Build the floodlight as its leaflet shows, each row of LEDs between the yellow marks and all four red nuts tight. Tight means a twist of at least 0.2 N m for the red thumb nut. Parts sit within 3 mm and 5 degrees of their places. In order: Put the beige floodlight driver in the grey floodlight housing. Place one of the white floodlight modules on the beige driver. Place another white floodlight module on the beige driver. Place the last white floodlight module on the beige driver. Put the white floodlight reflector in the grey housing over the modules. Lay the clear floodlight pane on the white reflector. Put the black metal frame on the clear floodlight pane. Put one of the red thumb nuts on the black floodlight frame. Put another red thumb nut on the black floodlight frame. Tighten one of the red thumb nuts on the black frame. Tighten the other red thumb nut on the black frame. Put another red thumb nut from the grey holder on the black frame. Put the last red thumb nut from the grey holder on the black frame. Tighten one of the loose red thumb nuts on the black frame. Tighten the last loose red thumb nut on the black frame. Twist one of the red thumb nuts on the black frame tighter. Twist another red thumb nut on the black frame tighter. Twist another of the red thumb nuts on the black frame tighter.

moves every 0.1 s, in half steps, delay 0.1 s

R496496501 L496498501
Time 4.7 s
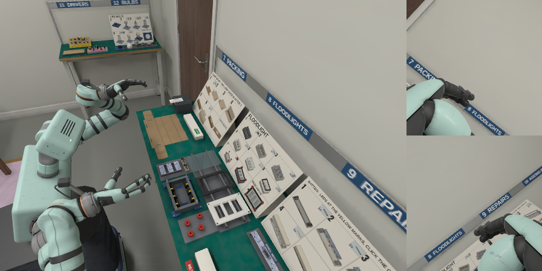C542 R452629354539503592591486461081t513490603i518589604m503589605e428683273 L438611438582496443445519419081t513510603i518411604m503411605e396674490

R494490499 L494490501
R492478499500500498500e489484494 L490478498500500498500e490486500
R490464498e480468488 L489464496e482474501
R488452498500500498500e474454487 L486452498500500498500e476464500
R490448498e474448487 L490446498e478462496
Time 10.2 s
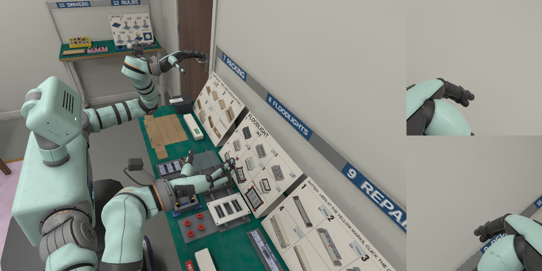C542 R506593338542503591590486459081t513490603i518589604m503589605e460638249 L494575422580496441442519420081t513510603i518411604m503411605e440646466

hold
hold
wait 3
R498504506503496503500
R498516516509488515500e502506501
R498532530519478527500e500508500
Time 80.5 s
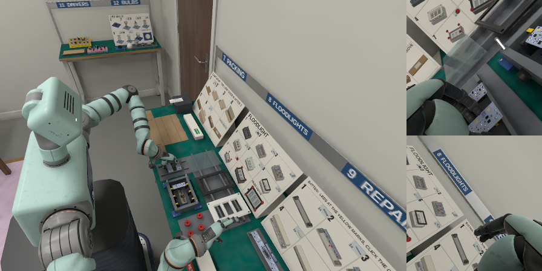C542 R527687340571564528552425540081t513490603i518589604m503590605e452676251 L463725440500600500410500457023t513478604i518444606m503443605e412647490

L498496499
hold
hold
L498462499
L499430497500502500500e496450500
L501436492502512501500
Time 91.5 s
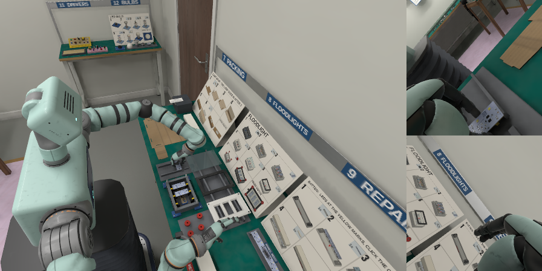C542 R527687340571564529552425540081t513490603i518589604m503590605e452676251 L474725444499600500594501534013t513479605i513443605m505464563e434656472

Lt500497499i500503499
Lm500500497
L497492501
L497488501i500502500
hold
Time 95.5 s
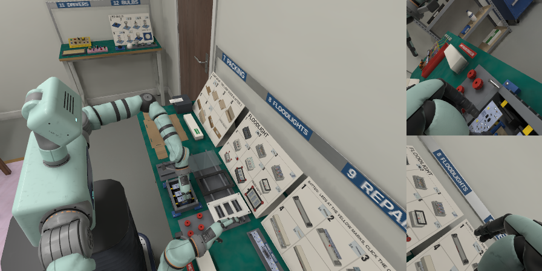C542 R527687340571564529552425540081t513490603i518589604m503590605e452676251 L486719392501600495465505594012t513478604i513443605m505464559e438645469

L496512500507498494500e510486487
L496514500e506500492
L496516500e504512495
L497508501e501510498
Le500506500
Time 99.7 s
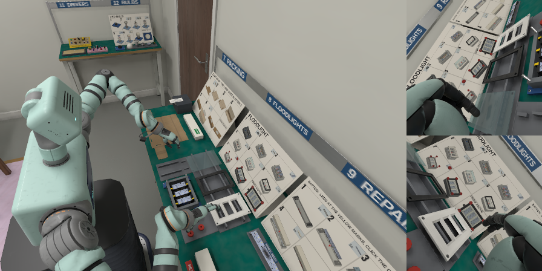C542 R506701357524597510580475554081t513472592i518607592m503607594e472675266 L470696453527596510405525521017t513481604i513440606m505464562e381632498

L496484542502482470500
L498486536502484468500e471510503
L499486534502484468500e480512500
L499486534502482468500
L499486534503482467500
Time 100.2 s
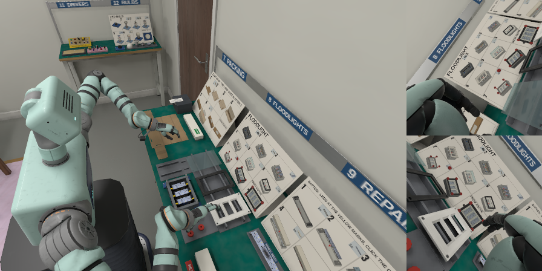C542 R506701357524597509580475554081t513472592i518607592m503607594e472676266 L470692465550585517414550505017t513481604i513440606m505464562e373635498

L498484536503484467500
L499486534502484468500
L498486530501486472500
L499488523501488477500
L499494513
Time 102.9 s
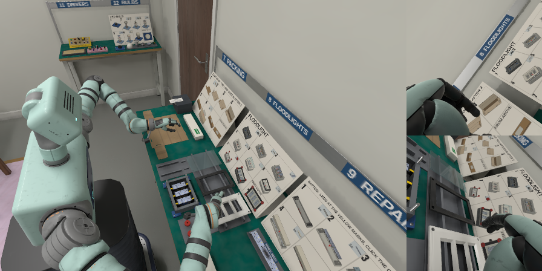C542 R520704370514599510529487595081t513474594i517606594m503606595e484665276 L471688476571565528434575493017t513481604i513440606m505464562e370641499

R525500523493464501500i500500499
R523502523493464501500t500499499i500500499
R523500523494464500500t500499500
R523500523494466500500
R523502523493466501500
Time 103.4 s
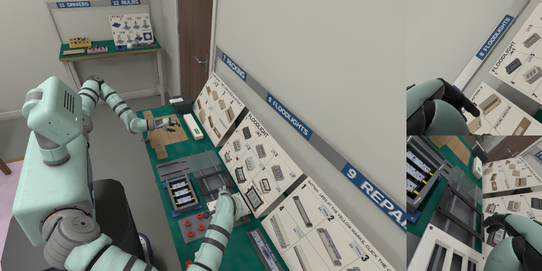C542 R528705376509599507494493600081t513474593i517605593m503605595e490666290 L471688476571565528434575493017t513481604i513440606m505464562e370641499

R525504523493464501500i500500501
R523510523494466500500t500502501i500501500m500499500
R520520519494472500500t500501500
R511538511496484500500i500499500
R503552503498494499500
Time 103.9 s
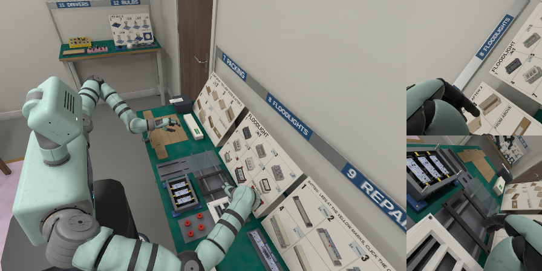C542 R534710383506600504464499593081t513474594i517605594m503605595e493667307 L471688476571565528434575493017t513481604i513440606m505464562e370641499

R499536497501498498500m500501500
hold
hold
hold
R499516497
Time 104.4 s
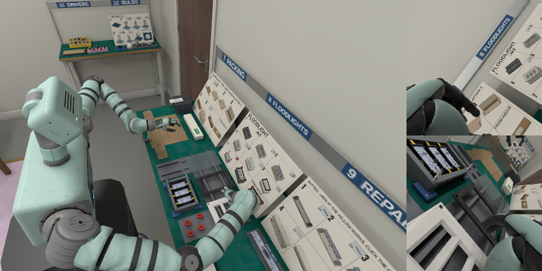C542 R534717383506600504463499593081t513474594i517604594m503605595e492670308 L471688476571565528434575493017t513481604i513440606m505464562e370641498

R499534497500502500500
R499532497
R499524497
R498512499
hold
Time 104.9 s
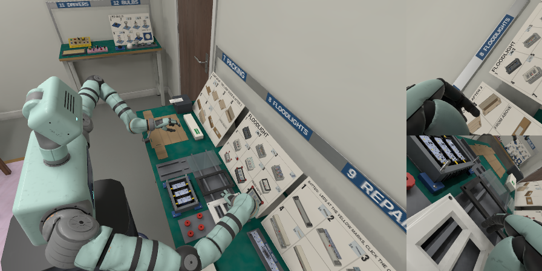C542 R535725382506600504464499593081t513474594i517604594m503606595e491673310 L471688476571565528434575493017t513481604i513440606m505464562e370641498

hold
Rt500500501i500500501m500497502
R499496497t500505504i500494505m500492506
Rt500510506i500490507m500490507
Rt500504503i500499500m500499500
Rt500503501i500500499m500500498
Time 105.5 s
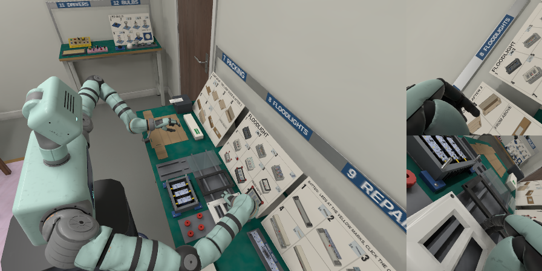C542 R535724383506600504464499593081t513478596i517600598m503599600e491673310 L471688476571565528434575493017t513481604i513440606m505464562e370641498

Ri500500499
Rt500504502i500496502m500497501
hold
Rm500496502
Rt500504502
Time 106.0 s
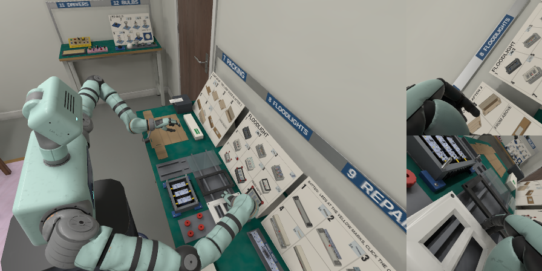C542 R535725383506600503464499593081t513478597i517599597m503599599e491673310 L471688476571565528434575493017t513481604i513440606m505464562e370641498

Ri500497502
R499494497
hold
R498494499
R496492498
R496490498
R499490497
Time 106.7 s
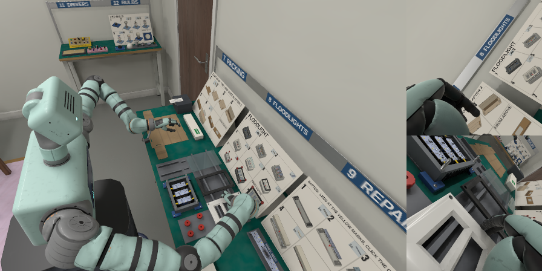C542 R535724383506600503464499593081t513479597i518599598m503599599e491673310 L471688476571565528434575493017t513481604i513440606m505464562e370641498

R499490497
R498490499
hold
hold
hold
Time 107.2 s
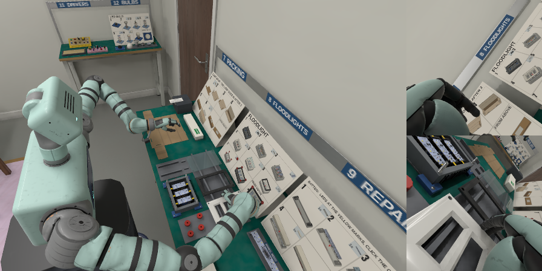C542 R535722383506600504464499593081t513479597i518599598m503599599e491672310 L471688476571565528434575493017t513481604i513440606m505464562e370641498

R497476497
R497456497m500497502
R492452499500504500500
R486458503500512500500
R473474508500522500500
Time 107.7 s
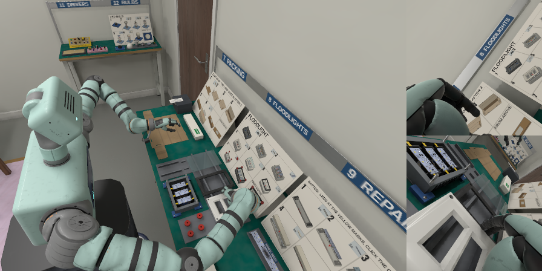C542 R533713383507600503468499595081t513479597i518599598m503599600e492669306 L471688476571565528434575493017t513481604i513440606m505464562e370641498

R460490512501532503500
R455496514501536503500
R453498513502536501500
R453498513502536501500
R455498514501536503500
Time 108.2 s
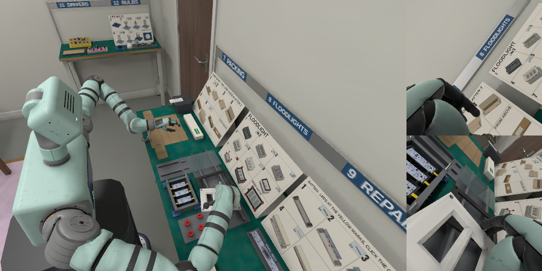C542 R522712387507600501501499600081t513479597i518599598m503599600e491669297 L471688476571565528434575493017t513481604i513440606m505464562e370641498

R455498514503536503500
R455498514501536503500
R455496514501536503500
R455496514501536503500
R455498514501536503500t499503501m500496501
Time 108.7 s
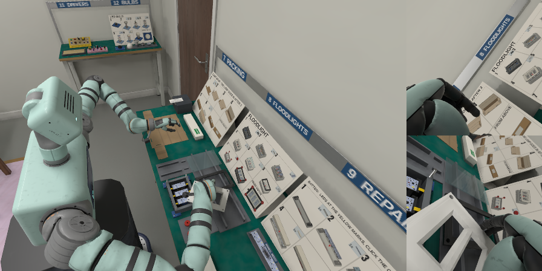C542 R511713391505600500532498595081t513479597i518599598m503599600e491669296 L471688476571565528434575493017t513481604i513440606m505464562e370641499

R455498514502536501500
R455498514502536501500
R456498512499536502500
R455498514499536502500
R455498514501536503500
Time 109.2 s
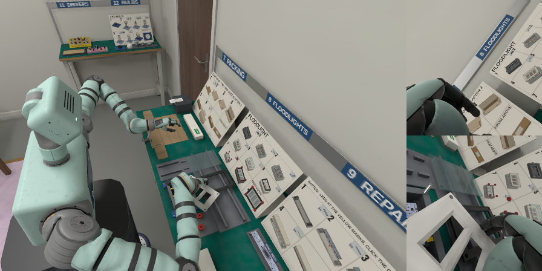C542 R497713396504600499566498575081t513480597i518599598m503599600e490675304 L471688476571565528434575493017t513481604i513440606m505464562e370641499

R455498514501538503500
R455496514500538500500
R455496514500536500500
R458498513499534502500
R461500510499532502500
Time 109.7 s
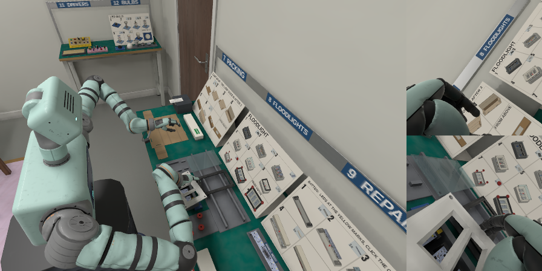C542 R485713400502600499588499548081t513480597i518600598m503599600e488680319 L471688476571565528434575493017t513481604i513440606m505464562e370641498

R466498508500526500500
R481496505500514500500
hold
R499498497500502500500
hold
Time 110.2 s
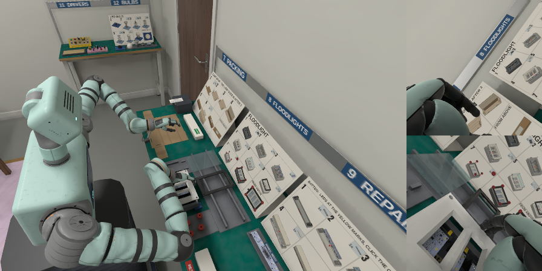C542 R481713402501600499593499536081t513480597i518599598m503599600e486682325 L471688476571565528434575493017t513481604i513440606m505464562e370641499

hold
R498508499497500497500
R498518499495500496500
R499518497497500497500
R499516497
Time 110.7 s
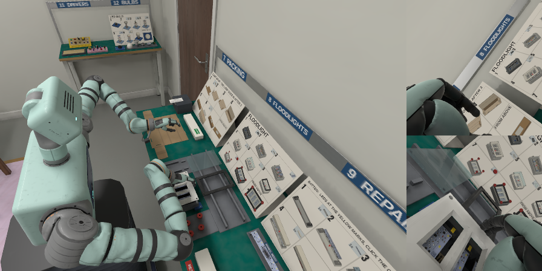C542 R481717402504600496593498536081t513480597i518599598m503599600e485684326 L471688476571565528434575493017t513481604i513440606m505464562e370641499

R499516497
R499516497
R499514497
R499512497
R499506497
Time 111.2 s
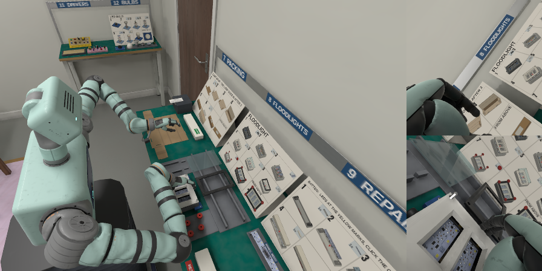C542 R481722402504600496593498536081t513480597i518599598m503599600e484686325 L471688476571565528434575493017t513481604i513440606m505464562e370641499

R499500497
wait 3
Lt500506501i500492500m500499504
Lt500522501i500475497m499490520
Lt499537494i502462491m497461534
Rt500502501i499496502 Lt499541487i505459485m498434526
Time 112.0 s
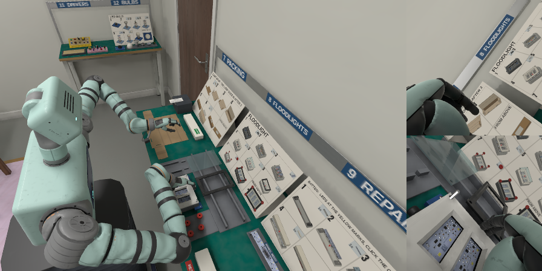C542 R481722402504600496593498536081t513480597i518600598m503599600e484686325 L471688476571565528434575493037t513492606i513426605m504461573e370641499

Lt499531485i503472487m499434510
Lt500518488i503484491m500456495
Lt501508493
Lt501503496
Rt499501501i500497501m500497501 L498498495499500502500t501501499i501501500m500499500
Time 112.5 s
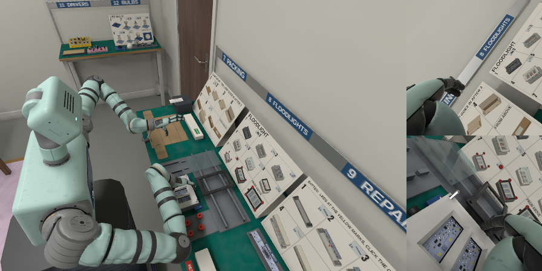C542 R481722402504600496593498536081t513480597i517599598m503599600e484686325 L471688476571565528434575493081t512530590i517390590m503390591e370641499

Rt500501500i500499500m500499500 L500506480495500511500
Rt500500499i500501500m500501500 L499512465493500523500t500499502i500502502m500502502
Rt498499499i500502499m500502499 L497516455490502528500t500498501i500502502m500501500
R499492497t500497498i500502498m500502498 L497520449487502531500t500498501m500503502
R499474497t500496498i500502498m500502498 L498522447487502536500t500498501i500502501m500502501e538496503
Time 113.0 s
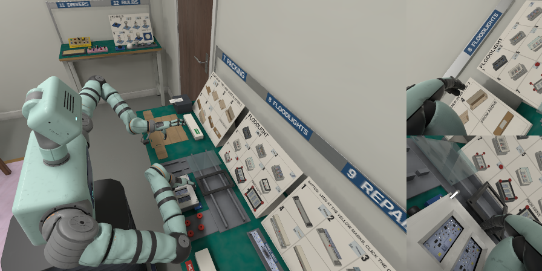C542 R481722402504600496593498536081t512479597i517601597m503601599e484686325 L470692468558578523422562489081t513530591i518392592m503391592e375641499

R499452497t501495497i500504497m500504497 L498522447487502536500e545494501
R502430490i500503498m500504497 L498522447488502534500t500498502
R508420480501498498500 L499522450488504534500t500500501i500502501
R526438452502496494500 L508518460492512529500t500500501m500502502
R541462424504496491500 L520512472497522523500i500500501m500501500
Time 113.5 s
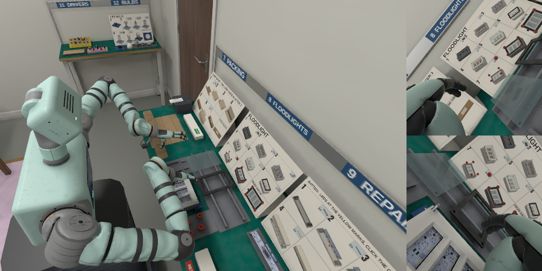C542 R483707399505600497593496537081t513473594i517605594m503605595e488679321 L469700454530595512406532487081t513528593i518394593m503393593e387641498

R549474410507496488500 L528506484500530515500t500499500i500500501m500501500
R550478406507494488500 L533502494502534510500i500499499m501500500
R549478408505494489500 L535500499501536507500t500498501i500501500m500501501
R549478410505496489500i501500500 L534502501502536505500t500499501
R549480410507496488500 L534502501505536504500t499500500i500502502m500499500
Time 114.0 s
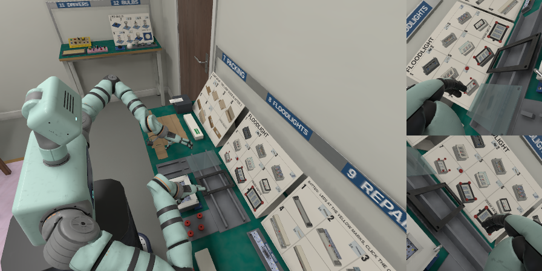C542 R497700374516599504590484541081t513473594i517605594m503606595e486673288 L478703452521598506403520517081t513527593i518395593m504394594e393638497

R550480411507494488500 L532502501504536506500m500499500
R549478419508494482500e453444394 L533500499504536506500e546464484
R544478432509496473500e452450413 L533500499504536506500t500500501i500499500m500501501
R537480448511496468500 L534500501504536506500t501500500i500499499e559458473
R531482463512496466500 L537500505505534504500e547492481
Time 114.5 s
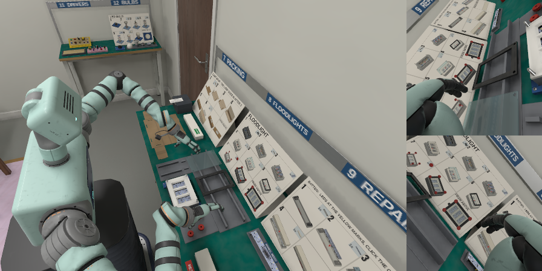C542 R511695353534593512583464543081t513473594i518605594m503606595e473660260 L488704451516599503414513550081t512527593i518396595m503394595e405628492

R528482469512496466500 L535500504505534504500t501500500e531536493
R528482470512496466500 L532502501504538506500e530556495
R528484470512496466500 L533502499502538505500t499500500
R528484470512496466500 L533502499502536505500t499500500
R527486472511496470500 L533502499504536506500
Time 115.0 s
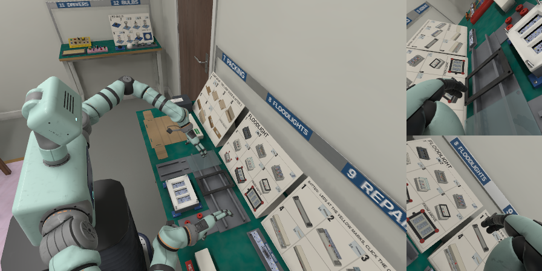C542 R520690344561576523564436542081t513473594i518605594m503606595e463657251 L498705452512599501436507576081t513526594i518395594m503395595e415640489

R521488476508498475500 L533502499505536504500
R510494487506500485500 L532510501505532504500
L528522501505528504500
L515542500503518503500e535550467
L503554499e517550479
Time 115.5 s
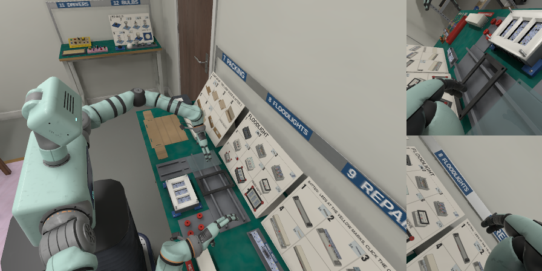C542 R524688340571565528553425539081t513473594i518605594m503606595e460658249 L507710452507600502462501593081t512526594i518395594m503395595e428651480

L497538501501500498500e506528490
L497510501501500498500
L496498498
hold
L497500501
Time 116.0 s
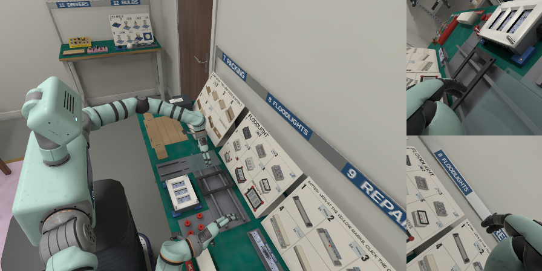C542 R524688340571564528553425539081t513473594i518605594m503606595e460658249 L507717452507600502464501593081t512526594i518395594m503395595e428654479

L497516501
L497532503
L497532503
L497522501
L497510501
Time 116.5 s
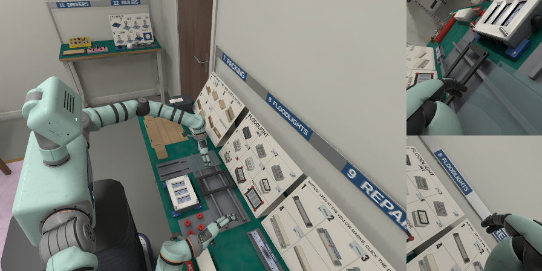C542 R524688340571565528553425539081t513473594i518605594m503606595e460658249 L507724452507600502463501593081t512526594i518395594m503395595e429659477

hold
hold
Lt500497502i500503502m500503502
Lt500493505i500508506m500505504
Lt500490507i500510507m500505504
Lt500492505i500505504m500505504
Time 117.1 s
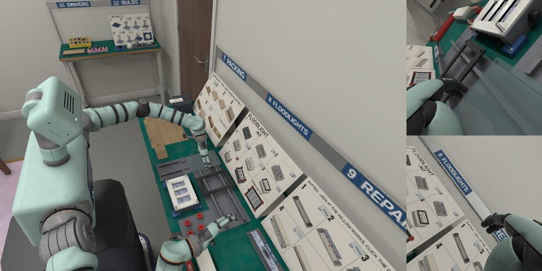C542 R524688340571565528553425539081t513473594i518605594m503606595e460658249 L507725452507600502463501593081t512523596i518399597m503398598e429659477

L496498498t501500500i500501500m500506503
Lt500502497i500505502m500501500
Lt501498499i500508503m500502499
Lt500496501i500507503m500500499
Lt500494503i500507503m500503501
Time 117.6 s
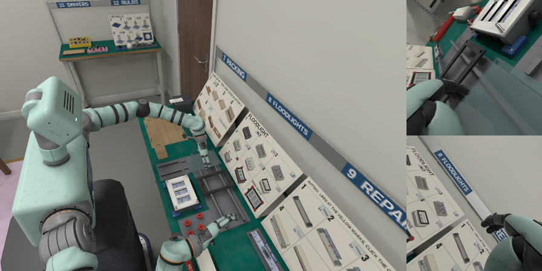C542 R524688340571565528553425539081t513473594i518605594m503606595e460658249 L507725452507600502463501593081t513523596i518402599m503401600e429659477

hold
Lt499496502
hold
L498496499
hold
L497496501
L497494501
L498492499
L498492499
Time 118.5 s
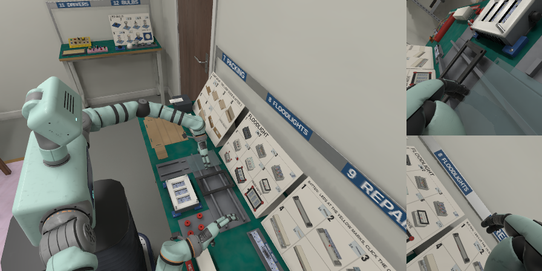C542 R524688340571565528553425539081t513473594i518605594m503606595e460658249 L507724452507600502463501593081t513520598i518402599m503401600e429659477

L497492501
L497490501
L498490499
L496492498
hold
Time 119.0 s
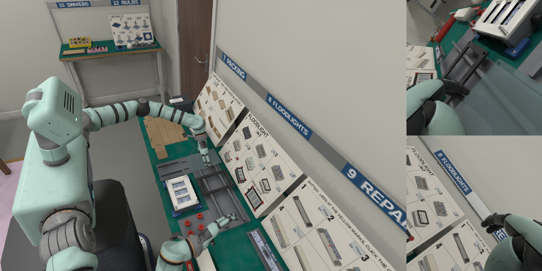C542 R524688340571565528553425539081t513473594i518605594m503606595e460658249 L507722452507600502463501593081t513520598i518402599m503401600e428658477

L497496501
hold
L498494499
L496476498
L496458498500498500500
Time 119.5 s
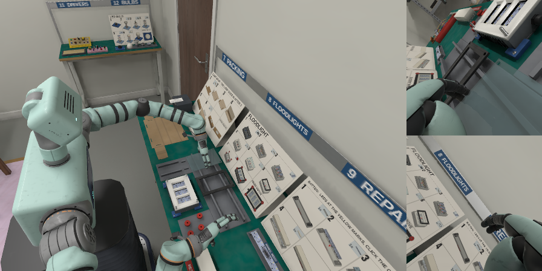C542 R524688340571565528553425539081t513473594i518605594m503606595e460658249 L507720452507600502463501593081t513520598i518402599m503401600e428657478

L493452495500494500500
L490456487498490499500
L485474474497478501500e484470517
L481490464497468501500e484466517
L478496460499464502500e486468514
